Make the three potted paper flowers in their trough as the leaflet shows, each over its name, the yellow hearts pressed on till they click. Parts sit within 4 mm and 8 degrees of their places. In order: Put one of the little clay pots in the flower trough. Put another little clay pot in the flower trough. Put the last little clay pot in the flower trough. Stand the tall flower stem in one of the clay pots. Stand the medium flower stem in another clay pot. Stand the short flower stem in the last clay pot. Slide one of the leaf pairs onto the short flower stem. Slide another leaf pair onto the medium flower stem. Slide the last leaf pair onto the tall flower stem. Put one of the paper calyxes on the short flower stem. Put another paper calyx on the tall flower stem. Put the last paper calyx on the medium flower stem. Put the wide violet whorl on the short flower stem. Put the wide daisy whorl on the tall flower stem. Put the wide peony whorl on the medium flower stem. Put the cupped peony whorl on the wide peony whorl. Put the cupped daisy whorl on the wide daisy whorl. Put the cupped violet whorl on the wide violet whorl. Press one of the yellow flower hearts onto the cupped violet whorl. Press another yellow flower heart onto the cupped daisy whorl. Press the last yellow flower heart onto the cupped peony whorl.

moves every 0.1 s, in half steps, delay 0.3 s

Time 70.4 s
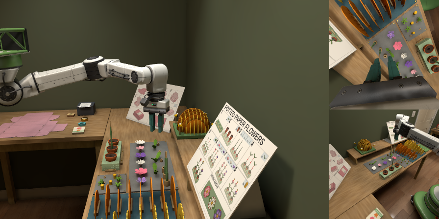C518 R493616527499600500405499532024e423558576

R513534490
R503512498
hold
hold
hold
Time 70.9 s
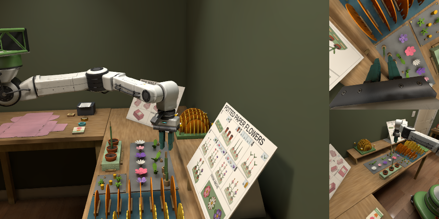C518 R500628520499600500405499532024e427565565

R500528500
R500558500
R500572500
R500562500500500500483
R500540500
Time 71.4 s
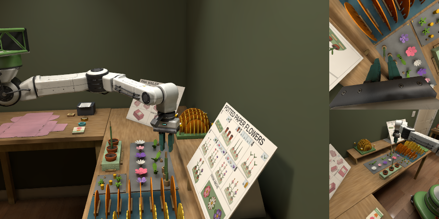C518 R500634520500600500405500533024e427568565

R500518500
hold
hold
hold
hold
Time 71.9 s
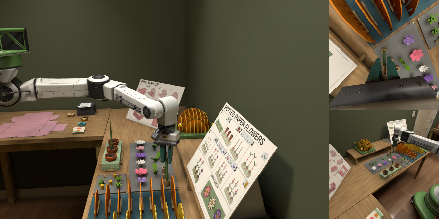C518 R500643520500600500405500533014e427573565

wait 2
R500464500
R498428501
R490404513
R479406529
R463418553
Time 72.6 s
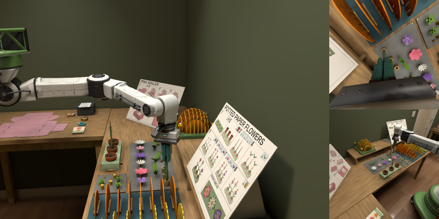C518 R500636520500600500405500533007e427570566

R449436572
R438456587
R434470591
R430482593
R432488595
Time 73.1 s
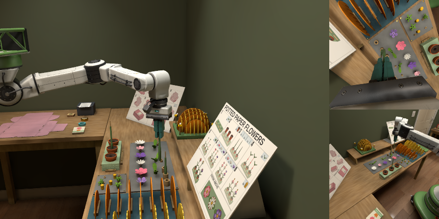C518 R491618532500600500405500533007e422559580

R430494596
R430498596
R432502595
R432504595
R432506595
